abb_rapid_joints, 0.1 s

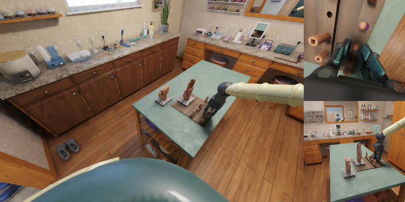R joints 108 14 53 91 -69 -55 -109, 766 58 44, 0 7 -100, -11 -99 -7, 34. Torso joints 655. Base. Camera 113 52 685, 54 45 -72, 64 -77 0
MoveAbsJ [107.7,14.3,52.7,91.5,-69.2,-54.8,-108.7], vmax, fine, tool0;
g_MoveTo 33.9;
Set_torso [654.9];
Set_base [0.0,0.0,0.0];

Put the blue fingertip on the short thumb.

MoveAbsJ [107.7,14.3,52.7,91.5,-69.1,-54.9,-108.7], vmax, fine, tool0;
g_MoveTo 8.9;
Set_base [0.1,0.0,0.0];
